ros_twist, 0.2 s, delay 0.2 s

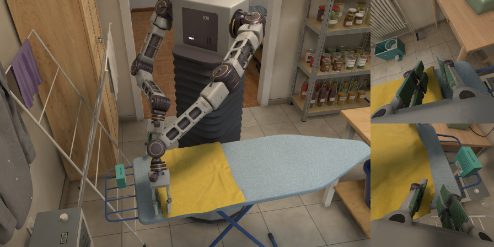R 608 71 916, 64 26 -72, 37 -93 -1, 34. L 837 317 914, 48 46 -74, 69 -72 0, 34. Camera 1423 896 1917, -64 -49 -59, -59 81 -3

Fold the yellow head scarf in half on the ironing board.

right_twist: {linear: {x: 0.001, y: 0.000, z: 0.039}, angular: {x: 0.00, y: 0.00, z: 0.00}}
right_gripper: {position: 0.034}
left_twist: {linear: {x: -0.003, y: 0.003, z: 0.044}, angular: {x: 0.00, y: 0.01, z: 0.01}}
left_gripper: {position: 0.034}
